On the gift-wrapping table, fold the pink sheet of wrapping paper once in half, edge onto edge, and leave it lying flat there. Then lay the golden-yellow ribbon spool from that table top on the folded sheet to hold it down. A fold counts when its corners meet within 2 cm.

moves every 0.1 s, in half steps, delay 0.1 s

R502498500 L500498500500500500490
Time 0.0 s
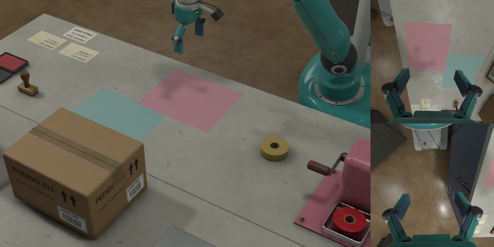C540 R554730730500600500445500416096e624686737 L495739630500600500445500417096e567688622

L502512502
L502536506
L502564512
L501586516
L501598518
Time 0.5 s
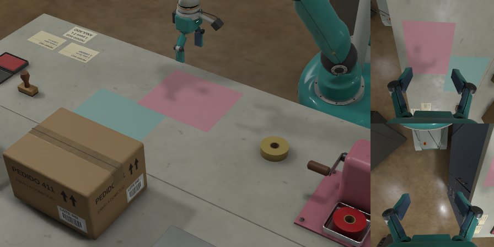C540 R554730731500600500445500416096e624686737 L496753632500600500445500416086e566689622

L503602518
L505600518
L503598514
L502582508
L502560502
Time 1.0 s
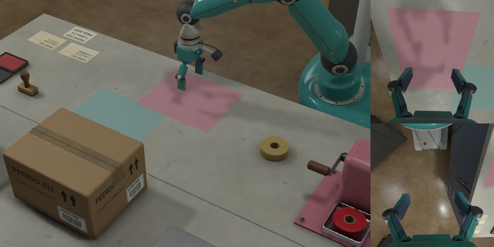C540 R554730731500600500445500416096e624686737 L496782636501600500445500417086e560693622

L502534500
hold
L500498500
hold
hold
hold
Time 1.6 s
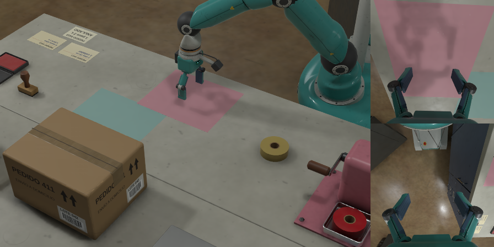C540 R554730731500600500445500416096e624686737 L496785636500600500445500416086e558694622

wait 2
L500494498
hold
L502496500
L502498500
L500500500
L500510500
L502520500
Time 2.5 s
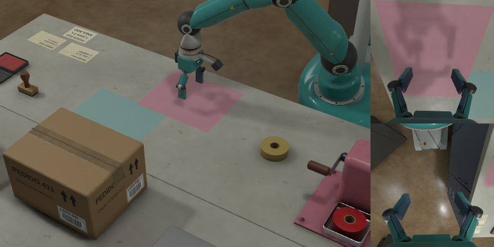C540 R554730731500600500445500416096e624686737 L496785636500600500445500416086e558694622

L502526500
L502526500
L502522500
L500518500
hold
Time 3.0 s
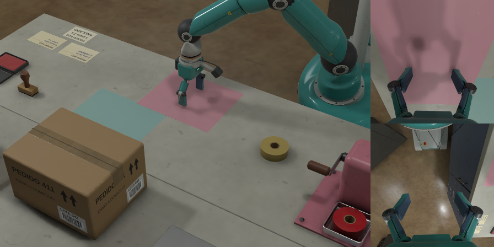C540 R554730731500600500445500416096e624686737 L496793637500600500445500416086e555696623

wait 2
L500500500
L500502500
L502502500500500500490
hold
L500502500500500500490
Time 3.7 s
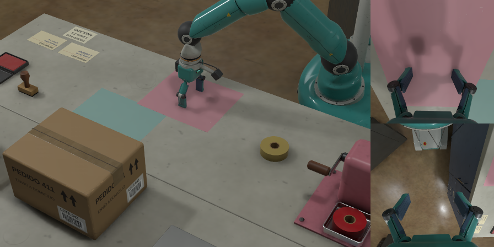C540 R554730731500600500445500416096e624686737 L496793637500600500445500416084e555696622

L500502498500500500490
R498498498 L500502498500500500490
L500502498500500500490
L502504500500500500490
L502504500500500498490
